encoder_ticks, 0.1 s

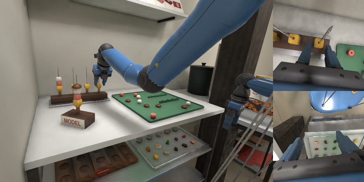R joints 5 -44 141 0 -94 -5, 192 -224 816, 7 0 -100, 0 100 0, 94. L joints 3 36 75 6 -77 169, 761 225 949, 57 -8 -82, -14 -99 0, 38. Torso joints 657. Camera -2 560 1129, 75 -61 -26, -62 -78 6
2106,1551,3657,2053,983,1989,94,2080,2462,2901,2122,1174,3975,38,657

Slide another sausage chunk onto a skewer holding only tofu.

2107,1551,3657,2053,982,1988,94,2075,2431,2964,2131,1140,3962,38,657
